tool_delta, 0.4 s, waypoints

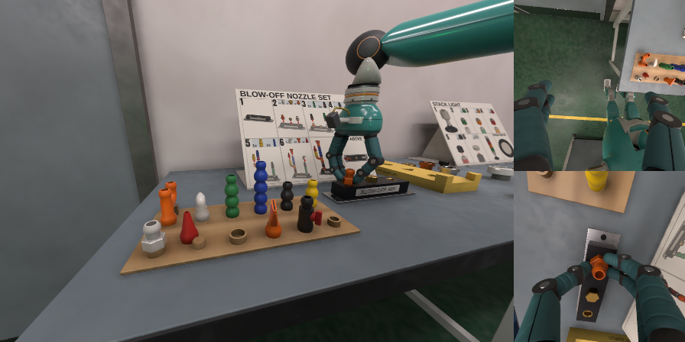R 205 107 365, 0 100 0, -48 0 88, 17, tips 0 -19 145, 12 14 146, -12 17 146. L -335 -177 192, 0 100 0, 96 0 27, 126, tips 0 75 145, 12 -74 147, -12 -74 147. Base. Head -16 15. Camera 161, 0 26 97, 100 0 0

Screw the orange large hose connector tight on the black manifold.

R499499499500500600485t500522490i500481492m500481492 L500500500 B500500500
